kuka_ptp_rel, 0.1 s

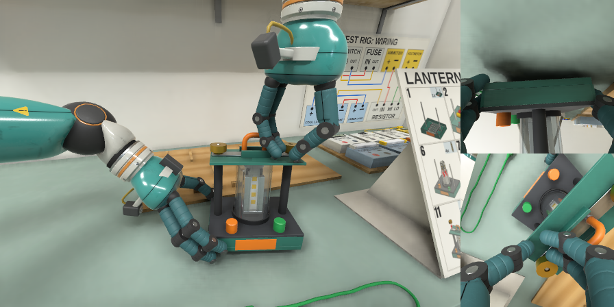R joints 106 65 -96 115 102 -71 37, 403 -168 981, 2 1 -100, 86 51 2, 9, tips 0 -12 144, 12 11 145, -12 17 146. L joints 69 33 -72 78 -65 53 25, 435 -65 848, -21 -70 -69, 96 -26 -3, 103, tips 0 62 145, 12 -59 147, -12 -58 146. Torso joints 487. Base. Head -16 24. Camera 196 -24 1080, 88 -25 -40, -27 -96 0

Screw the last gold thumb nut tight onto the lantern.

R: PTP_REL {A1 0.00, A2 -0.35, A3 -0.79, A4 -0.44, A5 0.31, A6 0.55, A7 12.43}
R: GRIP(13.1)
L: PTP_REL {A1 -0.30, A2 -0.45, A3 -0.08, A4 -0.66, A5 0.15, A6 0.12, A7 -0.34}
L: GRIP(30.4)
SET_torso({t1 1.3})
